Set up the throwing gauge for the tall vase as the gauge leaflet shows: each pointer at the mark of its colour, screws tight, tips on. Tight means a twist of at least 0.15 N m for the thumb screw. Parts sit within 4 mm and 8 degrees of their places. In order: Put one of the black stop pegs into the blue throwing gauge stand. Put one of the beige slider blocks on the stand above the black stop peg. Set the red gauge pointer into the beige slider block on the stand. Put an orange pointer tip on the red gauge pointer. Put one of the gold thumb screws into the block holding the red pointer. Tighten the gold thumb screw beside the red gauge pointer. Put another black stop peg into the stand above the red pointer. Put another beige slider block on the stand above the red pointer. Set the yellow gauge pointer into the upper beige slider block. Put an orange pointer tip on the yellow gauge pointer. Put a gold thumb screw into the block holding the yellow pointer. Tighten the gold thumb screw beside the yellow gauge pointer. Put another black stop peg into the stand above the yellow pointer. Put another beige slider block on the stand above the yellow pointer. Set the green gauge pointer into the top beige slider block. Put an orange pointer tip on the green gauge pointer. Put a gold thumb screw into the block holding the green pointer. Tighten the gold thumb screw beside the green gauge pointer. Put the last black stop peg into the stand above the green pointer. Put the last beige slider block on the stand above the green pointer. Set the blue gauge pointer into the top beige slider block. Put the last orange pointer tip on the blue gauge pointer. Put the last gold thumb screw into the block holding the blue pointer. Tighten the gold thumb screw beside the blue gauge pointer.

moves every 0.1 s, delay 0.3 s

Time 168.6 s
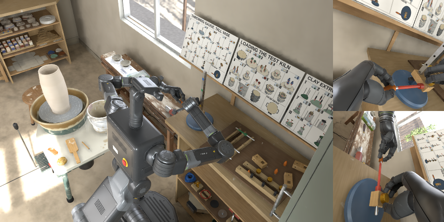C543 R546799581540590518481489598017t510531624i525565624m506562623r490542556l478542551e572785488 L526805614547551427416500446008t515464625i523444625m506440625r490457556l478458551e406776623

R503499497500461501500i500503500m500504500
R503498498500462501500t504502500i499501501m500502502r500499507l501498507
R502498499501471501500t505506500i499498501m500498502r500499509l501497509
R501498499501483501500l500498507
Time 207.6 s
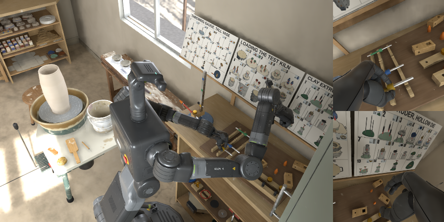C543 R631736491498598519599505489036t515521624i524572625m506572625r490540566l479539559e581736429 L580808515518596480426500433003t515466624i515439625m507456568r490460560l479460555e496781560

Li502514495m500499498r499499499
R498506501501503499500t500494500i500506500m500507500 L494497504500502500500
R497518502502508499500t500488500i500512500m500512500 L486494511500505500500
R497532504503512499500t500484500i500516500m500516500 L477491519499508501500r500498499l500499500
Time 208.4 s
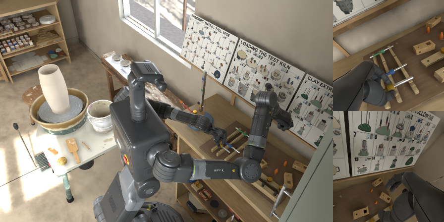C543 R631743492500598522598504479058t515510624i524584625m507584625r490540566l479539559e580741428 L576804519516596479422499438004t515466624i515439625m507455563r490458556l478459551e492780566

R496547506504519497500i500502500 L464485531498513501500
R496547505504518497500 L465485530498513502500
R497546505503518496500 L467486528498512502500
R497547506503518496500e487521511 L472487524499510501500
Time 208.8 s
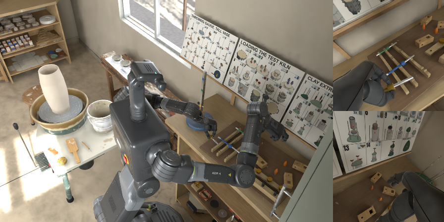C543 R631760494508596525591503459092t514493624i524599625m507600625r490540566l479539559e576754430 L564799530511596475413497451004t515466624i515439625m507455563r490457556l478458551e476774581

R497547507503518496500e486519513 L477490519499508501500
R497548506503518496500e485518516 L485493513499506501500
R497546505503518496500 L493496505
R498542503502517496500
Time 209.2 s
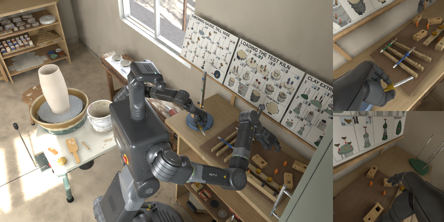C543 R630782497521594526575501434094t514492624i524601625m507601625r490540566l479539559e571764433 L548793543504596471405494468004t515466624i515439625m507455563r490457556l478458551e459764593

R498535502501514496500
R498524500501510497500
hold
R499501498
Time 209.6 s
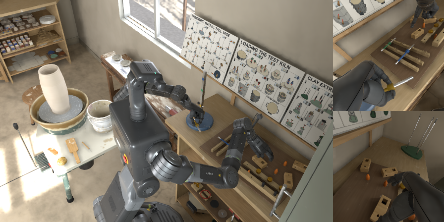C543 R630799500532592524559501419094t514492624i524601625m507601625r490540566l479539559e564771441 L544792547502595470404493473004t515466624i515439625m507455563r490457556l478458551e453760595

R499499499
L500499499
hold
hold
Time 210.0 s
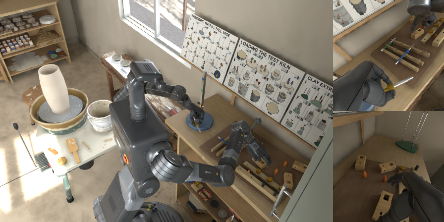C543 R629807500537591520549500413094t514492624i524601625m507601625r490540566l479539559e562773444 L545792547502595470404493473004t515466624i515439625m507455563r490457556l478458551e454760595

R500498498
R501498498 L500498498
R501499498
hold
hold
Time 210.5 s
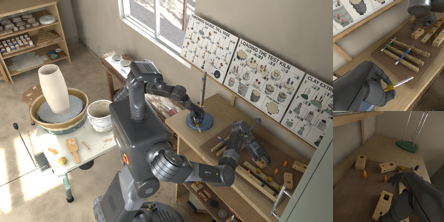C543 R629807500537591520549500413094t514492624i524601625m507601625r490540566l479539559e562773444 L545792547502595470404493473004t515466624i515439625m507455563r490457556l478458551e454760595

R498508499
R497517500
R497521500501499500500
R498517499
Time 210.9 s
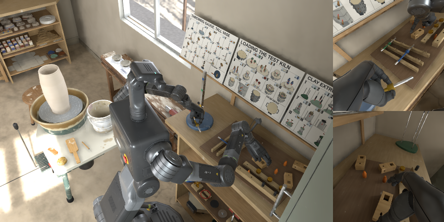C543 R630807500537591520549500413094t514492624i524601625m507601625r490540566l479539559e562773444 L545792547502595470404493473004t515466624i515439625m507455563r490457556l478458551e454760595

R499516498501500499500
R499515498501500498500t501503500i500497500m500497500
R499509499t501505500i500495500m500495500
Ri500495500m500495500
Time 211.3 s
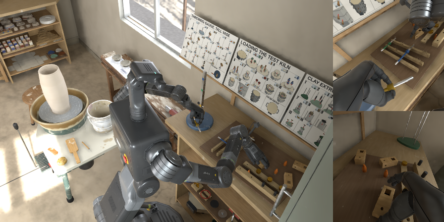C543 R629815500537590521550500413094t514492624i524601625m507601625r490540566l479539559e560776444 L545792547502595470404493473004t515466624i515439625m507455563r490457556l478458551e454760595

R500499499500500501500t500505500i500496500m500495500
Rt500505500i500495500m500495500
Rt500505500m500495500
Rt500505500i500495500m500495500
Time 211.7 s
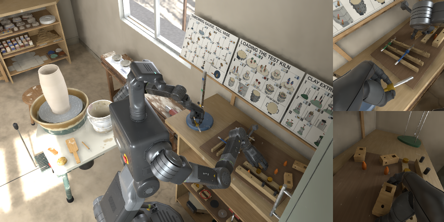C543 R629819500539590522550500413084t515497624i524596626m507596625r490540566l479539559e559777443 L545792547502595470404493473004t515466624i515439625m507455563r490457556l478458551e454760595

R500499499500500501500t500501500i499500500m500499500
Rt500509501i500497500m500497500r500500499l500501499
Rt500518501i500493501m500493500r500500497l501501498
R500498499t501524499i500489500m500489499l501501497
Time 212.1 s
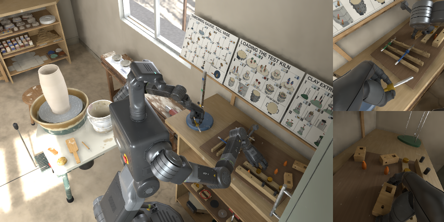C543 R629819500538590522550500413076t515501624i524591625m507591625r490540566l479539559e559777444 L545792547502595470404493473004t515466624i515439625m507455563r490457556l478458551e454760595

R500495499499500500500t501522499r500500497
R500492498t501522499i499488500m499488499r500500497l501500498e504495500
R499487499500500500500r500500497l500500498e505495498
R499483498r500500497l500500498
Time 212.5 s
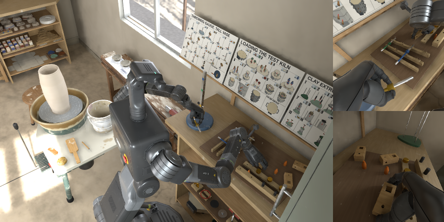C543 R629819501537590522550501413073t515504625i524591625m507591625r490540564l479540557e559777444 L545792547502595470404493473004t515466624i515439625m507455563r490457556l478458551e454760595

R499480498
R500478499r500501497l500501498
R500485499
hold
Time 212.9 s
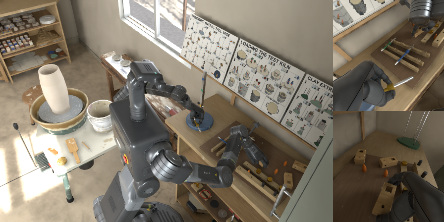C543 R629815500537591521550500413073t515503625i524591625m506591625r490540561l479540555e560775443 L545792547502595470404493473004t515466624i515439625m507455563r490457556l478458551e454760595

Rr500501498l500501498
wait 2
R494487501501496500500r500501499
R488474503501490500500
R483462504501486501500
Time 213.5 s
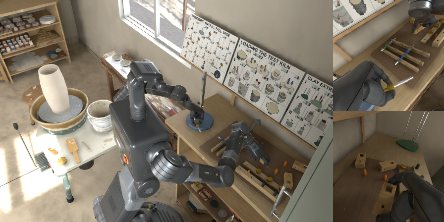C543 R629809500537591521549500413073t515503625i524591625m506591625r490541557l478541552e562774443 L545792547502595470404493473004t515466624i515439625m507455563r490457556l478458551e454760595

R479457505501483501500e510494484
R478453506501482500500e511491486
R476452507501481500500e511489489
R476452507501482501500
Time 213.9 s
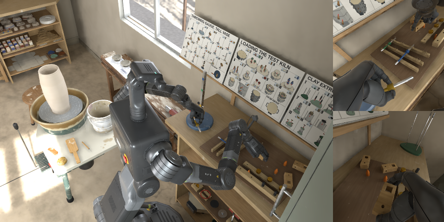C543 R626802502534590525557501418073t515503625i524591625m506591625r490542556l478542551e563774439 L545792547502595470404493473004t515466624i515439625m507455563r490457556l478458551e454760595

R476452507500482501500
R474452507500482501500
R474453506500483500500e511482502
R473453506500483500500e518469498
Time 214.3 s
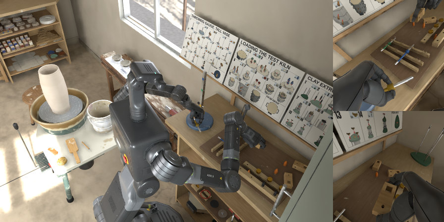C543 R615781506525590535578502437073t515503625i523591625m506591625r490542556l478542551e567770434 L545792547502595470404493473004t515466624i515439625m507455563r490457556l478458551e454760595

R473453506500483500500e523457493
R474453506499483500500e521453494
R474453506499483500500e516455498
R474454506500484500500e512459501
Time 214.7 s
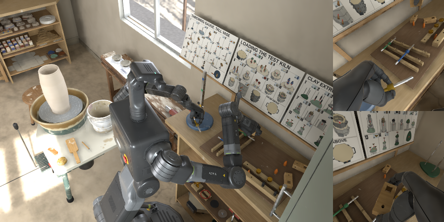C543 R606765509517590539590502456073t515503625i523591625m506591625r490542556l478542551e572762435 L545792547502595470404493473004t515466624i515439625m507455563r490457556l478458551e454760595

R475458506500485500500e510459499
R479464505500487500500e508462497
R484472503500490500500e505469497
R491484501500494500500e503482496
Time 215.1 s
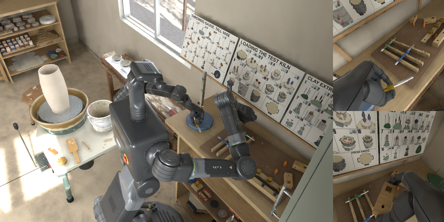C543 R593743513507591542598501481073t515503625i523591625m506591625r490542556l478542551e579743433 L545792547502595470404493473004t515466624i515439625m507455563r490457556l478458551e454760595

R497493499
hold
hold
hold
